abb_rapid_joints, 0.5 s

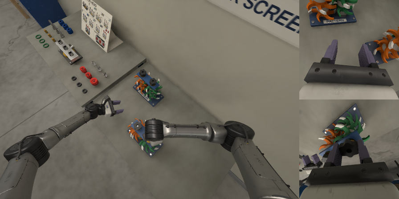R joints 44 21 -84 118 46 -98 -20, 311 -17 244, 0 0 -100, -94 -35 0, 42. L joints 35 39 -74 65 -29 33 -113, 520 199 124, 34 -82 -45, -92 -38 1, 55. Torso joints 592. Base. Head 0 66. Camera 219 0 918, 41 0 -91, 0 -100 0
T_ROB_R: MoveAbsJ [43.8,21.4,-84.1,117.6,46.3,-98.5,-19.7], vmax, fine, tool0;
T_ROB_R: g_MoveTo 41.9;
T_ROB_L: MoveAbsJ [35.3,39.2,-74.1,65.3,-28.7,33.0,-112.6], vmax, fine, tool0;
T_ROB_L: g_MoveTo 55.2;
Set_torso [592.1];
Set_base [0.0,0.0,0.0];
Set_head [0.1,66.0];

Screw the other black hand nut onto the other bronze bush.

T_ROB_R: MoveAbsJ [43.5,19.1,-84.9,116.9,45.6,-98.6,-19.6], vmax, fine, tool0;
T_ROB_R: g_MoveTo 34.0;
Set_head [0.2,66.0];
